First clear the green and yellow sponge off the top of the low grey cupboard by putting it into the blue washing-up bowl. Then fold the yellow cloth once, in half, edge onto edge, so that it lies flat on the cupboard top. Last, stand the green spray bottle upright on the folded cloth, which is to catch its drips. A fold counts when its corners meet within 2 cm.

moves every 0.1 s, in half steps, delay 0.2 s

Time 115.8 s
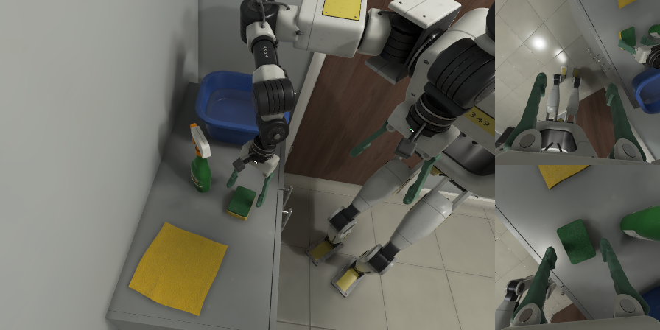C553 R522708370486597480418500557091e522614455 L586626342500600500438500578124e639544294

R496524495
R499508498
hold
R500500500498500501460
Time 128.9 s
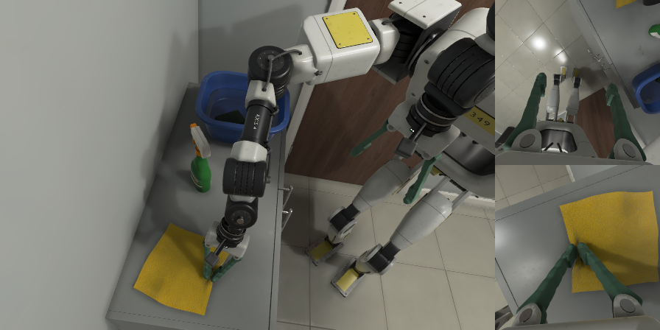C553 R502714313478592467406489533004e528619408 L586625342500600500438500578124e639544294

hold
R500508500
hold
hold
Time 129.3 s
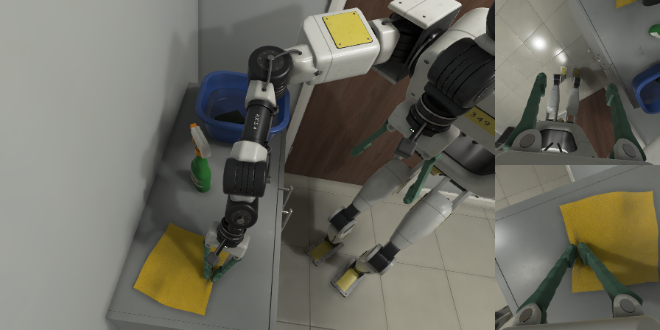C553 R502714313478592467406489533004e528619408 L586625342500600500438500578124e639544294

R503510500
hold
hold
hold
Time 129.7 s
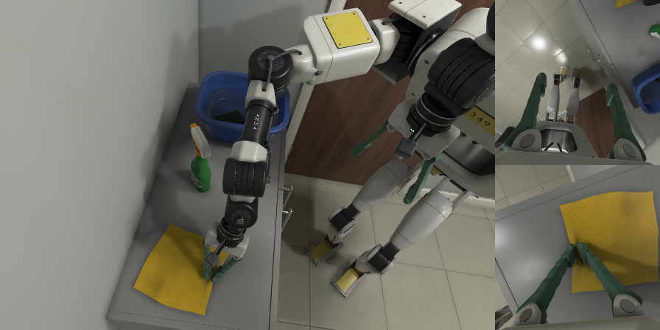C553 R502714313478592467406489533004e528619408 L586625342500600500438500578124e639544294

hold
hold
hold
R500508500
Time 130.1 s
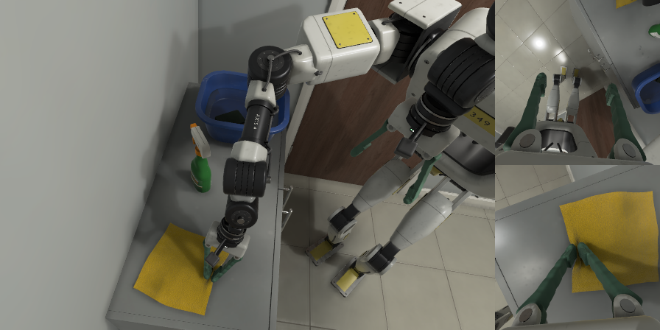C553 R502714313478592467406489533004e528619408 L586625342500600500438500578124e639544294

hold
hold
R503510500
hold
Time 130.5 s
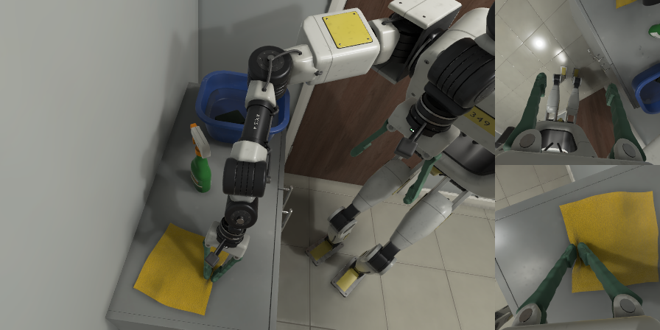C553 R502714313478592467406489533004e528619408 L586625342500600500438500578124e639544294

hold
hold
hold
hold
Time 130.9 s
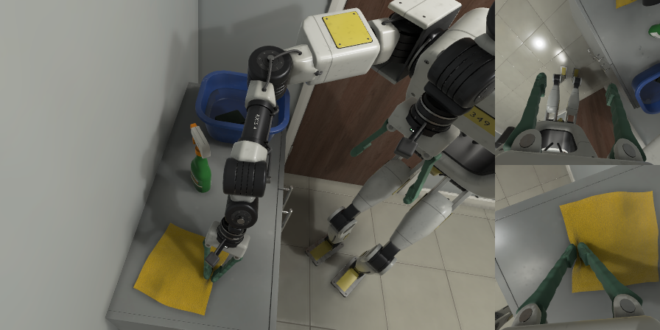C553 R502714313478592467406489533004e528619408 L586625342500600500438500578124e639544294

hold
R500508500
hold
hold
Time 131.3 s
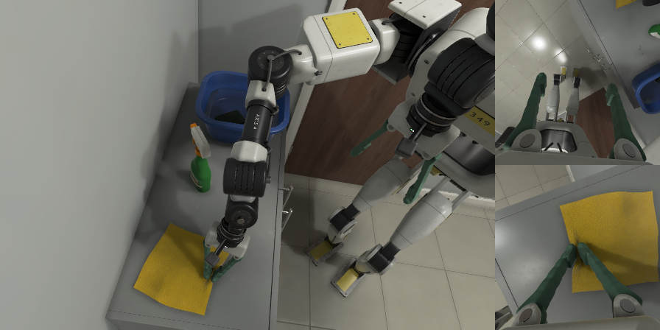C553 R502714313478592467406489533004e528619408 L586625342500600500438500578124e639544294

R503510500
hold
hold
R500500500495500484500
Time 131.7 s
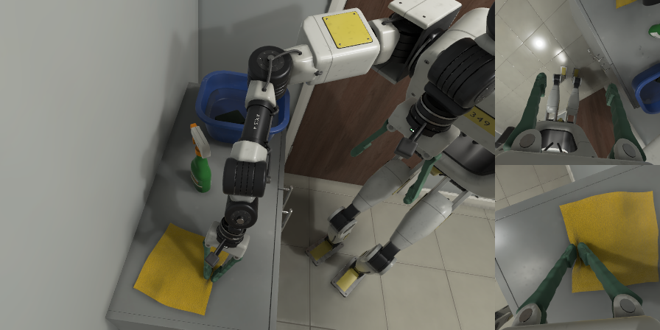C553 R502714313478592467406489533004e528620408 L586625342500600500438500578124e639544294

R498498501489500468500
R492492503486500461500
R488484504486500461500
R482480506487500462500
